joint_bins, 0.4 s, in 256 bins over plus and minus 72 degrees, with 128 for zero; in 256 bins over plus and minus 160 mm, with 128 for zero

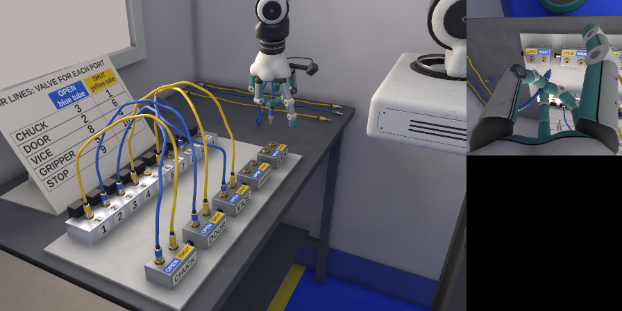R joints -5 16 135 -21 30 -13, 435 -8 1056, 3 -17 -98, 81 58 -8, 0, tips 0 -8 133, 89 -29 145, 4 3 130, -6 8 132, -89 -29 145. Torso joints 840. Base. Camera 54 900 1442, 42 -77 -47, -88 -47 -1

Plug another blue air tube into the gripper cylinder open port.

108 147 118 118 125 158 0 128 128 128 128 128 128 128 128 128 128 128 128 128 128 128 128 128 128 128
